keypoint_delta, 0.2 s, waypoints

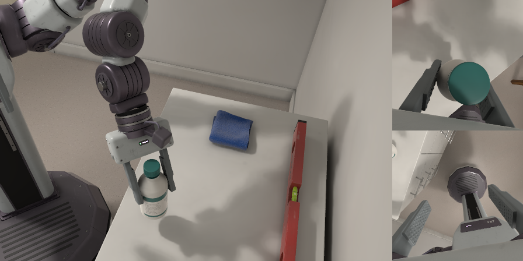R -330 432 397, 0 100 0, -86 0 -51, 104. L -47 620 381, 26 82 -51, -89 0 -46, 55. Camera 742, 4 75 66, 100 -5 0

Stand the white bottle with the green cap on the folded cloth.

R500500500500500500500500500 L500473500509500506493500497
